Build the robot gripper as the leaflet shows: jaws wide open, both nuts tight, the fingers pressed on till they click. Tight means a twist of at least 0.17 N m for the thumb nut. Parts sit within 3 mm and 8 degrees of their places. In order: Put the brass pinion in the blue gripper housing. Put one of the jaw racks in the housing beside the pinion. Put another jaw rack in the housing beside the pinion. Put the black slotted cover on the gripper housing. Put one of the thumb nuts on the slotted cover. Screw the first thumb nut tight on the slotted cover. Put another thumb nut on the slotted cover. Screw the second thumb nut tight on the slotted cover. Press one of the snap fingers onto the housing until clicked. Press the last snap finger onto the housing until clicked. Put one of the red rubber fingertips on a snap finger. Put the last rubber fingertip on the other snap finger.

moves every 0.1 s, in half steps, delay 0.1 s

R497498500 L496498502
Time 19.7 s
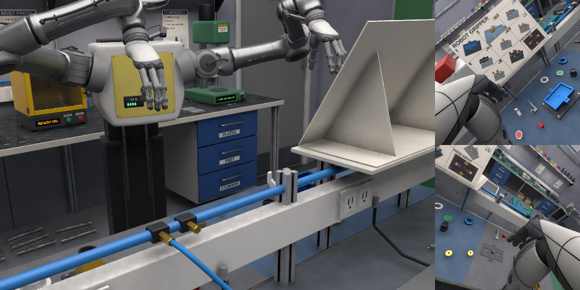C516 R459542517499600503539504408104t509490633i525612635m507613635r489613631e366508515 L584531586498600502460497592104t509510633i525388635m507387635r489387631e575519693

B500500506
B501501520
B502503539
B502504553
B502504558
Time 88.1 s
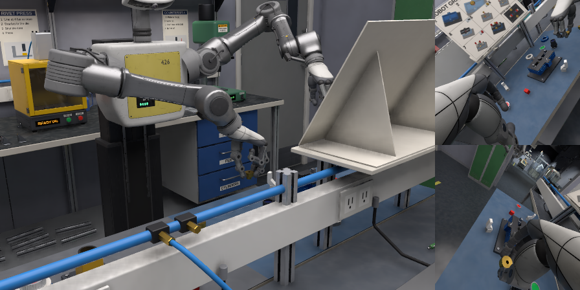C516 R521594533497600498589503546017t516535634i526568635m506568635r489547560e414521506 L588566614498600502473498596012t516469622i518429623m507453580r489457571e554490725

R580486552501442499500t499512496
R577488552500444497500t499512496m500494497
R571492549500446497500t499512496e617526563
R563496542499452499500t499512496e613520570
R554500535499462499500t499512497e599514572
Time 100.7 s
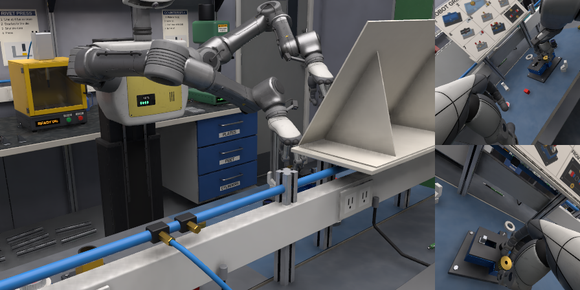C516 R552598549498600502543503410025t515530633i526571635m506570634r489547560e464519536 L588566614498600502473498596012t516469622i518429623m507453580r489457571e554489725

R496498501503382500500m500502501r500497507e428494439
R497498500503382500500t500499501r500497507e437488452
R497500500504382499500r500499506e457476471
R497496497503402497500r500500504e483458494
R499494499503428497500m500501500r500500503e508444517
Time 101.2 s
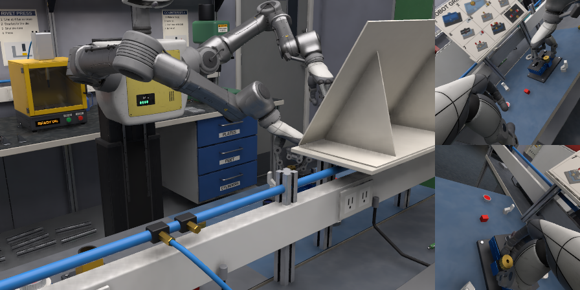C516 R552599551495600500599505491028t515528634i526573636m506572635r489543569e449513522 L588566614498600502473498596012t516469622i518429623m507453580r489457571e554489725

R499494499503446497500e524440532
R500494497500452497500r500500501e520470522
R500494497500450497500e500538492
R497498503500440500500e487612468
R494500503501430501500e491650473
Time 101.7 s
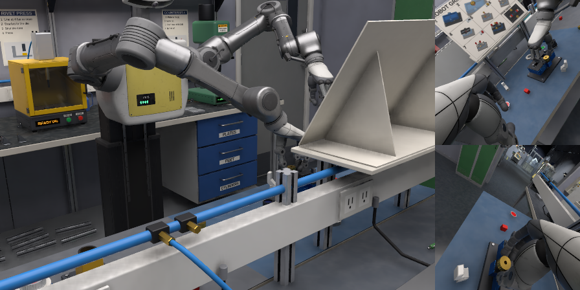C516 R552598551497600498592503539029t515528634i526573636m506573635r489544571e450506525 L588566614498600502473498596012t516469622i518429623m507453580r489457571e554489725

R494498497501422501500e517632504
R496500498500408503500
R498498504499398501500
R498498507501430501500
R496498504501470501500
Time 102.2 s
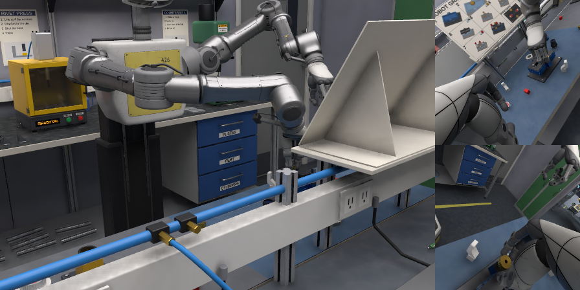C516 R551598552499600497539503592029t515528634i526573636m506573635r489544571e457533528 L588566614498600502473498596012t516469622i518429623m507453580r489457571e554489725

hold
hold
hold
hold
R499500501t501504500i499495500m500497500
